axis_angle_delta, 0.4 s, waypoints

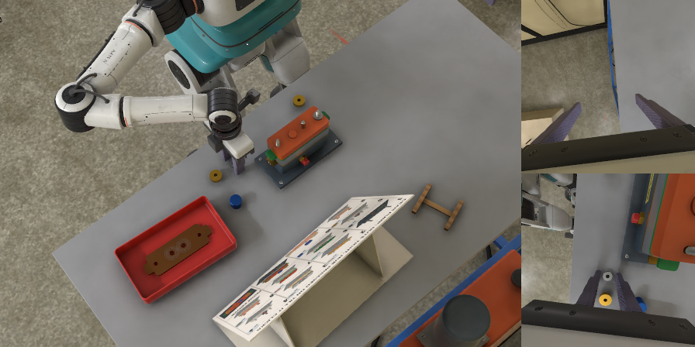R 358 -310 930, 0 0 -100, 100 -5 0, 36. L 493 453 1059, 0 0 -100, 0 -100 0, 128. Base. Camera 1082 -727 2562, -36 24 -90, 65 76 -6

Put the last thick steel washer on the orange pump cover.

right position: 0.0 0.0 0.0; gripper: 0.0
left position: 0.0 0.0 0.0
base: 0.0 0.0 0.0
